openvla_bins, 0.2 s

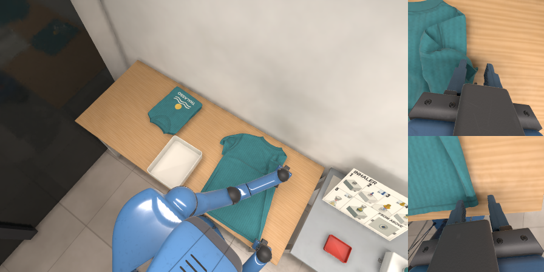R 327 632 1405, 13 21 97, 86 46 -21, 44. L 530 226 1586, 36 0 93, 74 61 -28, 36. Base. Camera 2388, 0 -42 -91

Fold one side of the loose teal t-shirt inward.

128 132 138 126 127 126 118 133 132 139 128 127 126 97 128 128 128
